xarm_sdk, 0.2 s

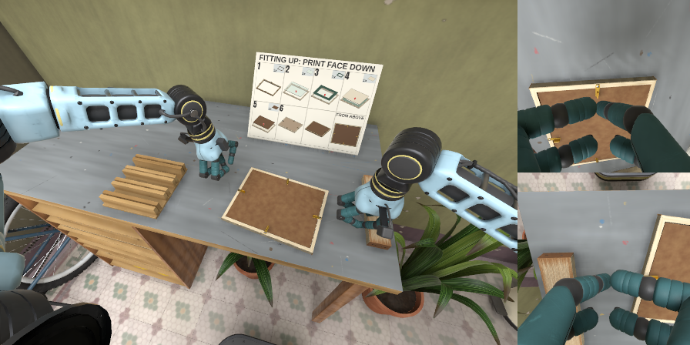R 430 -146 972, 1 1 -100, 0 100 1, 0, tips 1 0 132, 19 13 105, -19 12 106, -19 -13 106. L 516 215 968, 13 -23 -96, 98 -12 16, 0, tips 1 0 132, 19 -13 106, -19 -13 106, -19 13 106. Base. Head 14 49. Camera 130 20 1434, 64 16 -75, 25 -97 0
right.set_servo_cartesian([429.9, -145.8, 972.4, 179.6, 0.8, 179.7])
right.set_gripper_position(0)
right.move_thumb(1.3, 0.5, 132.0)
right.move_index(18.6, 12.7, 105.4)
right.move_middle(-18.6, 12.4, 105.6)
right.move_ring(-18.6, -12.6, 105.7)
left.set_servo_cartesian([516.1, 214.9, 967.6, 170.4, 12.0, 80.9])
left.set_gripper_position(0)
left.move_thumb(1.4, -0.5, 132.3)
left.move_index(18.6, -13.0, 105.9)
left.move_middle(-18.6, -12.7, 105.6)
left.move_ring(-18.6, 13.1, 105.5)
base.move(0.0, 0.0, 0.0)
head.move(14.3, 48.7)

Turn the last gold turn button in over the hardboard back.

right.set_servo_cartesian([408.7, -173.7, 984.1, 180.0, 0.1, 179.7])
right.set_gripper_position(1)
right.move_thumb(1.0, 0.4, 131.9)
right.move_index(18.6, 13.1, 106.2)
right.move_middle(-18.6, 12.4, 105.5)
right.move_ring(-18.6, -12.3, 105.7)
left.set_servo_cartesian([503.5, 247.0, 984.1, 171.0, 11.9, 80.9])
left.move_thumb(1.2, 0.2, 132.7)
left.move_index(18.6, -12.4, 106.1)
left.move_middle(-18.6, -12.8, 105.5)
left.move_ring(-18.6, 13.2, 105.5)
base.move(0.1, 0.0, 0.0)
